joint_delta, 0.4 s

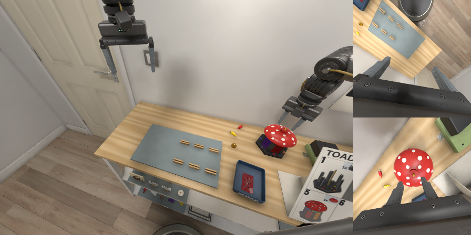R joints 123 63 -132 86 -79 15 -13, 477 -572 183, 0 0 -100, -85 -53 0, 46. L joints 138 -5 -125 63 -85 60 144, 549 71 452, 0 0 -100, 0 100 0, 110. Torso joints 730. Base. Camera 131 -11 629, 71 -9 -70, -13 -99 0

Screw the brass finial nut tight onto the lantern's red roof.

R476443537615525493525500 L499502504503500496503500 T501 B500500500
